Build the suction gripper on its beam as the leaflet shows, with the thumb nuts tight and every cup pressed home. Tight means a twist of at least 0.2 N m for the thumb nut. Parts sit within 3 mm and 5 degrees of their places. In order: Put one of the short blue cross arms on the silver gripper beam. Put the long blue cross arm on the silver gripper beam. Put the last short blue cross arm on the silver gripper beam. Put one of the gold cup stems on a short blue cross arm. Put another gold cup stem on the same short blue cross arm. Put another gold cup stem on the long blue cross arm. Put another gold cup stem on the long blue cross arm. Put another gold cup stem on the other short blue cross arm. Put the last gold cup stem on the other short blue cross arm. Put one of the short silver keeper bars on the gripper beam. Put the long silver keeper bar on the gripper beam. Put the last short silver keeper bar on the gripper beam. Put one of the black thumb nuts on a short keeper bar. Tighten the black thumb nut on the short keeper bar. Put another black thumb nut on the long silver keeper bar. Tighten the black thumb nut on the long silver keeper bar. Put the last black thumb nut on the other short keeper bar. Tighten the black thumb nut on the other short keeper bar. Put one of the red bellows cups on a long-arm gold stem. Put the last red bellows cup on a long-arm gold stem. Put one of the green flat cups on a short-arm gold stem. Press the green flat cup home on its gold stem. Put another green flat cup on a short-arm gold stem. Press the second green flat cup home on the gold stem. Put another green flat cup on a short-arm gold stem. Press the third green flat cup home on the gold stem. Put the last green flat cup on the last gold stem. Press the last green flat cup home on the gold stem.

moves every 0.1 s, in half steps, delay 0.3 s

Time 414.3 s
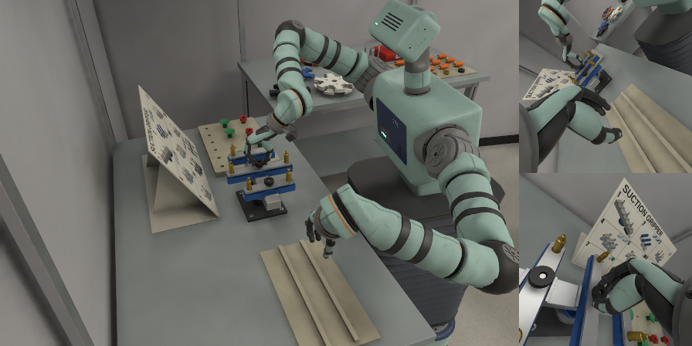C536 R496661485499600502404499527018t511522604i518554605m503551605e525593545 L528658400500600501531501405036t513485604i518436605m503437605e600643370

R502496498500528500500
R502496498500516500500
hold
Rt506513497
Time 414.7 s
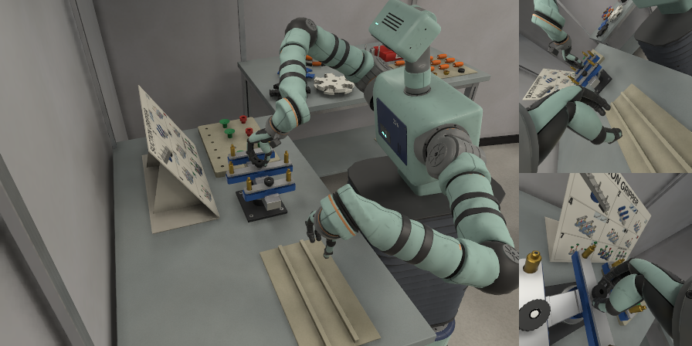C536 R498661485500600502421498561018t511522604i518554605m503552605e530590535 L528658399500600501531501405036t513485604i518436605m503437605e600643370

hold
hold
Rt503506499i499494499m500498500
Rt500499500i500499500m500499500
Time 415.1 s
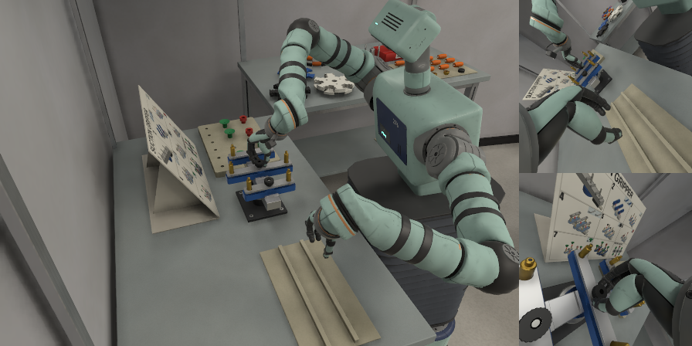C536 R498661484500600503424498564018t511522604i518554605m503552605e530590535 L528658400500600501531501405036t513485604i518436605m503437605e600643370

R500496498i500501500m500501500
Rt500498500i500501500m500501500
Rt501498500i500502500m500502500
Rt501497500i500502500m500502500
Rt501495500i500506499m501508499
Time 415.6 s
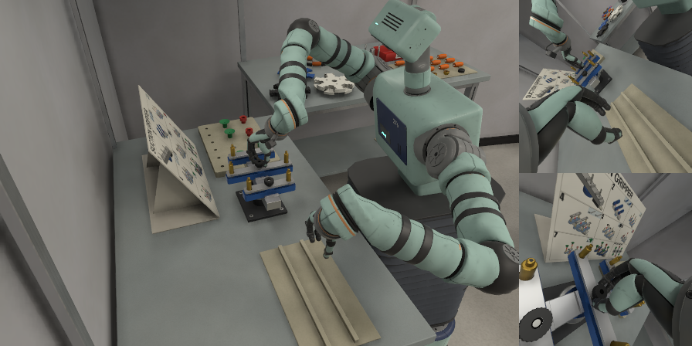C536 R498661484500600503424498564020t511521604i518556606m503553605e530590535 L528658399500600501532501405036t513485604i518436605m503437605e600643370

Rt501497500m501509499
hold
Ri500501500m500502500
hold
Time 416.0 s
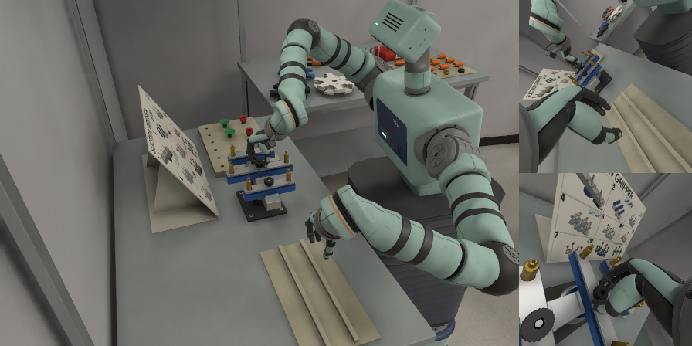C536 R497661484500600502424498564027t512518604i518559606m503557605e530590534 L528659399500600501532501405036t513485604i518436605m503437605e600643370

hold
R502496502500492500500
R502496502500480500500
R502498504500466502500
R502498504500450500500
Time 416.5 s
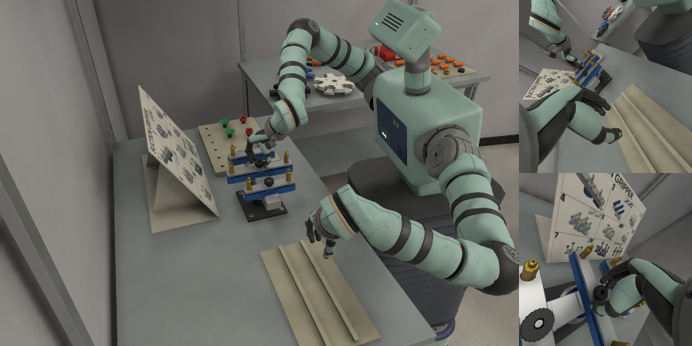C536 R498661484500600502424498564033t512516604i518562605m503563605e530590535 L528659399500600501531501405036t513485604i518436605m503437605e600643370

R502498502500434500500
R502498502498420500500
R502498504498410498500
R500498504500408500500
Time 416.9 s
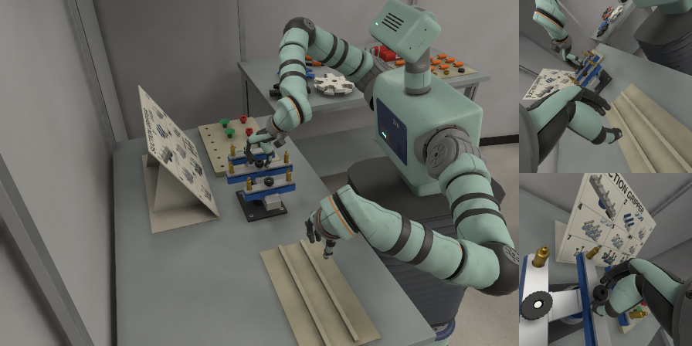C536 R497661484499600503410498543033t512516604i518562605m503563605e527591541 L528659399500600502531501405036t513485604i518436605m503437605e600643370

R500498504500408500500
R502498502498408498500
R502498502498406498500
R502498502498406500500
